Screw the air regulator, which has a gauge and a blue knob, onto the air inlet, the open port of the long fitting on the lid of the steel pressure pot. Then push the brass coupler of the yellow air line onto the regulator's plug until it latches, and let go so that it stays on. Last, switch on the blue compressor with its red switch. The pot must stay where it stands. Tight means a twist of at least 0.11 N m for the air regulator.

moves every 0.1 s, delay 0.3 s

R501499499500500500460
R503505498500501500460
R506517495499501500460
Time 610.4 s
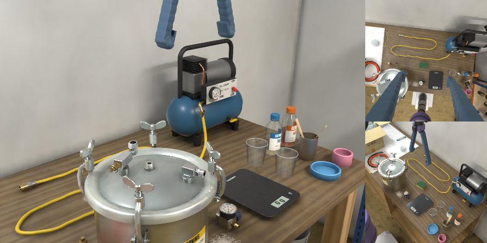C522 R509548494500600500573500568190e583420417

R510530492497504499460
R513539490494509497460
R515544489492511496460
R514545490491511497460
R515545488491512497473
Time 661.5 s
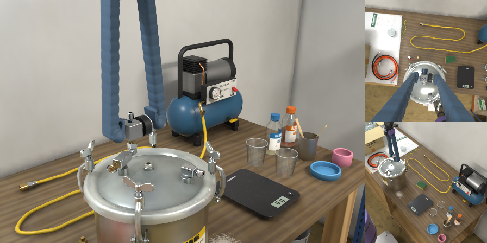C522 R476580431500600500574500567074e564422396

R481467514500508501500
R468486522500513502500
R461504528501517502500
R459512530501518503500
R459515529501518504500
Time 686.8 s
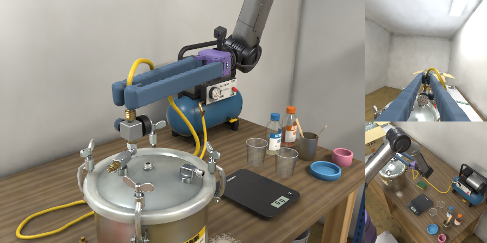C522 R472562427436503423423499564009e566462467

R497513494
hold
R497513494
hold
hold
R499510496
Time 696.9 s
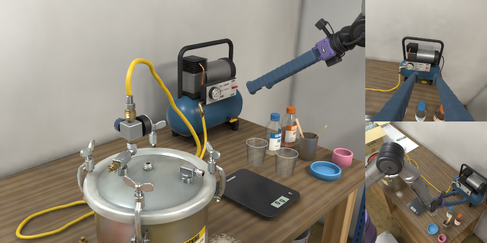C522 R568602579445558561574500567070e627444468

hold
hold
hold
hold
hold
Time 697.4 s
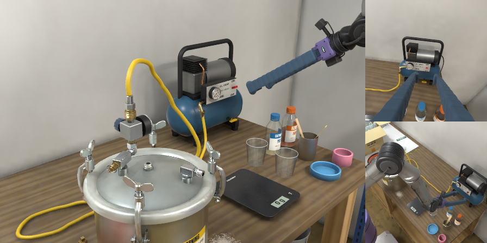C522 R568602579445558561574500567070e627444468

hold
hold
hold
hold
hold
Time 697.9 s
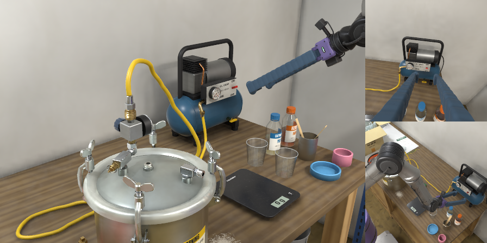C522 R568602579445558561574500567070e627444468

done
